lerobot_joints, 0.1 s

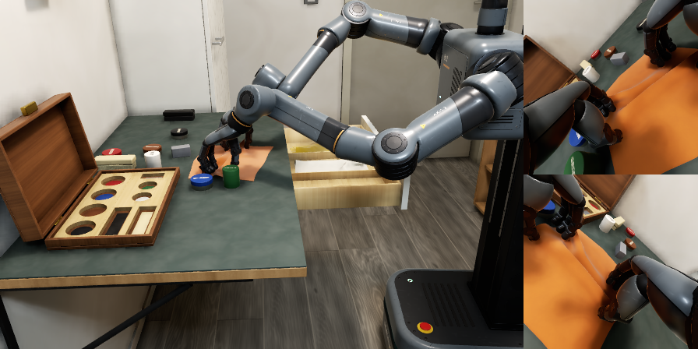R joints 105 33 -117 78 77 -36 73, 730 -12 820, 2 0 -100, 99 16 2, 43, tips 17 15 124, 26 76 125, 6 74 125, -15 75 121. L joints 52 32 -35 78 38 -70 27, 742 153 820, 2 0 -100, -98 20 -2, 35, tips 17 -20 123, 26 -71 125, 6 -71 125, -15 -72 121. Torso joints 503. Base. Camera 506 1247 1296, 11 -90 -41, -99 -10 -4
{"right_j1.pos": 105.0, "right_j2.pos": 33.0, "right_j3.pos": -117.2, "right_j4.pos": 78.2, "right_j5.pos": 76.7, "right_j6.pos": -35.8, "right_j7.pos": 73.4, "right_grip.pos": 45, "right_thumb_x.pos": 16.7, "right_thumb_y.pos": 15.3, "right_thumb_z.pos": 123.7, "right_index_x.pos": 26.2, "right_index_y.pos": 76.0, "right_index_z.pos": 124.9, "right_middle_x.pos": 5.6, "right_middle_y.pos": 74.0, "right_middle_z.pos": 124.9, "right_ring_x.pos": -15.0, "right_ring_y.pos": 74.5, "right_ring_z.pos": 121.1, "left_j1.pos": 52.1, "left_j2.pos": 32.4, "left_j3.pos": -34.9, "left_j4.pos": 77.7, "left_j5.pos": 38.1, "left_j6.pos": -70.2, "left_j7.pos": 26.6, "left_grip.pos": 37, "left_thumb_x.pos": 17.0, "left_thumb_y.pos": -19.5, "left_thumb_z.pos": 123.4, "left_index_x.pos": 25.7, "left_index_y.pos": -71.3, "left_index_z.pos": 124.9, "left_middle_x.pos": 5.6, "left_middle_y.pos": -71.5, "left_middle_z.pos": 124.6, "left_ring_x.pos": -14.8, "left_ring_y.pos": -71.9, "left_ring_z.pos": 120.9, "t1.pos": 503.4, "forward.pos": 0.0, "left.pos": 0.0, "turn_left.pos": 0.0}

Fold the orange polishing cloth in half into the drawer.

{"right_j1.pos": 105.0, "right_j2.pos": 33.0, "right_j3.pos": -117.2, "right_j4.pos": 78.1, "right_j5.pos": 76.7, "right_j6.pos": -35.8, "right_j7.pos": 73.4, "right_grip.pos": 36, "right_thumb_x.pos": 16.7, "right_thumb_y.pos": 19.3, "right_thumb_z.pos": 123.7, "right_index_x.pos": 25.2, "right_index_y.pos": 70.0, "right_index_z.pos": 124.9, "right_middle_x.pos": 5.6, "right_middle_y.pos": 68.0, "right_middle_z.pos": 124.9, "right_ring_x.pos": -15.0, "right_ring_y.pos": 69.5, "right_ring_z.pos": 121.1, "left_j1.pos": 52.1, "left_j2.pos": 32.4, "left_j3.pos": -34.9, "left_j4.pos": 77.7, "left_j5.pos": 38.1, "left_j6.pos": -70.2, "left_j7.pos": 26.6, "left_grip.pos": 28, "left_thumb_x.pos": 17.0, "left_thumb_y.pos": -23.5, "left_thumb_z.pos": 123.4, "left_index_x.pos": 24.7, "left_index_y.pos": -65.3, "left_index_z.pos": 124.9, "left_middle_x.pos": 5.6, "left_middle_y.pos": -66.5, "left_middle_z.pos": 124.6, "left_ring_x.pos": -14.8, "left_ring_y.pos": -66.9, "left_ring_z.pos": 120.9, "t1.pos": 503.4, "forward.pos": 0.0, "left.pos": 0.0, "turn_left.pos": 0.0}
